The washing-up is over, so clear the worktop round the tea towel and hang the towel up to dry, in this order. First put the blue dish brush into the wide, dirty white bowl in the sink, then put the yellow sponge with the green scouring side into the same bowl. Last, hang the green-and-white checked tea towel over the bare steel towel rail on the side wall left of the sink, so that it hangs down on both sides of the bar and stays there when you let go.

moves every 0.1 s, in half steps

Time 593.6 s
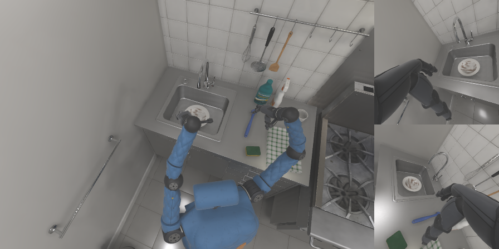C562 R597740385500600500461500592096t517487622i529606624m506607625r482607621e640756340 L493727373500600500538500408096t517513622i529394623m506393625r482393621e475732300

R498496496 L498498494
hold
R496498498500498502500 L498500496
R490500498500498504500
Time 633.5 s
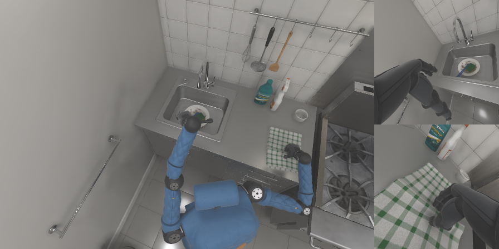C562 R662824364500600499525501597024t517525624i525567625m506565625r486564621e659817275 L493728373500600500538500408096t517513622i529394623m506393625r482393621e476732300

Rt500505500i499494500m500495500r500496500
Rt500506500i499493500m500494500r500496500
Rt500506500i499493500m500494500r500496500
Rt500507499i499492499m500494499r500495500
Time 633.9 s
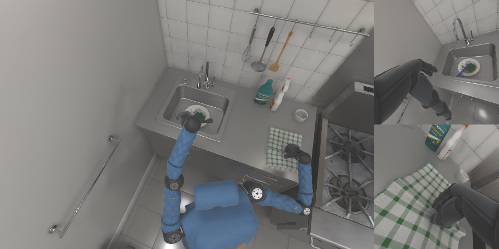C562 R662824364500600499525501597014t516530624i525562626m506559625r486559621e659817275 L493728373500600500538500408096t517513622i529394623m506393625r482393621e476732300

Rt500507499i499491499m500494499r500495500
Rt500507500i499491499m500494500r500495500
R498490496i499492499m500495500r500495500
R498480496t501502499i499491498m500494499r500495500
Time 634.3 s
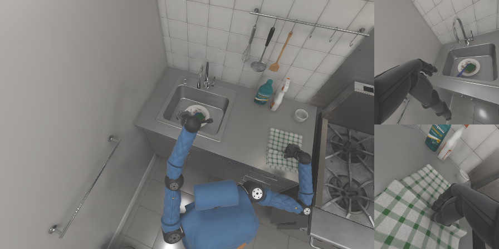C562 R662824364500600498525502597005t516533625i524555626m506555626r487553621e659816275 L493728373500600500538500408096t517513622i529394623m506393625r482393621e476732300

R500464496t501501499m500492499r500495500e508488520
R500448498t502516495i499491497m500495498r500496500e510486528
R498442498t503529490i499486494m500493496
R498440498t505539484i498481491m500492494
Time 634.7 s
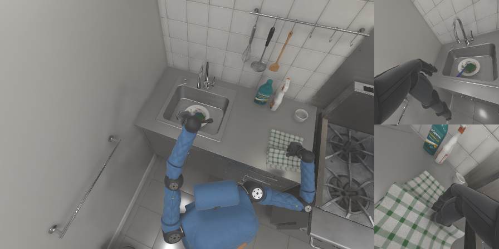C562 R662815364500600498525502597001t516534624i524551625m506552626r487548621e661813280 L493727373500600500538500408096t517513622i529394623m506393625r482393621e475732300

R498442498t505537483
R498446498m500489494
R500458496i498479490e506468510
R498470496e504470500 Le504504502
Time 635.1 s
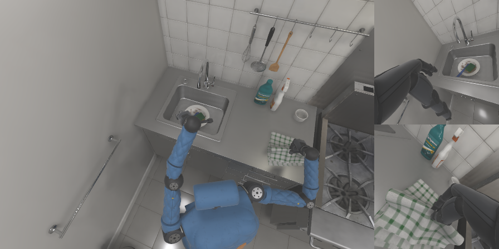C562 R662804364500600498525502597001t516535624i524552625m506553626r487548621e663807284 L493728373500600500538500408096t517513622i529394623m506393625r482393621e476732300

R500484498
R498492498t505536483m500488494
hold
hold
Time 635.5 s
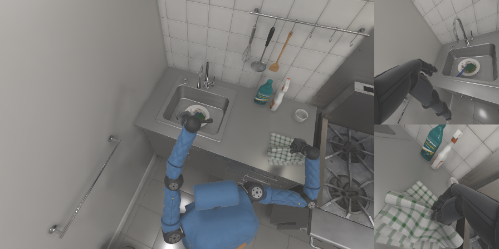C562 R662802364500600498525502597001t516536624i524552625m506553626r487548621e663805284 L493728373500600500538500408096t517513622i529394623m506393625r482393621e475732300

hold
hold
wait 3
R496490500502498500500 L496498494502500498500t500495501i499505501m500506500r501506500
R490478500506496502500e502488496 L492496492504498496500t500489502i499511501m500511500r501511500
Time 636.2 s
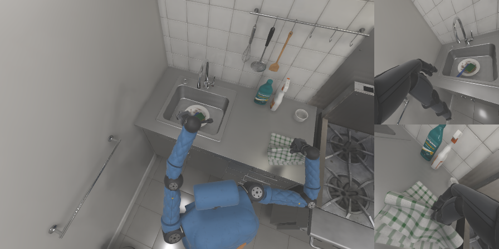C562 R662802364500600499524501597001t516536624i524552625m506553626r487548621e663805284 L493727373500600500538500408096t517512622i529395624m506394625r482394621e474732300

R482462502512492502500e502480494 L486494490506496492500i499508501m500512500r501512500e460494494
R476448502516490502500 L482492488510494490500t500493500i500505500m500505500r500505500e454496492
R470430504522486502500 L480494488512494490500t500496500i500504500m500504500r500504500
R462416506526482504500 L480492488510494488500t500493501i500505501
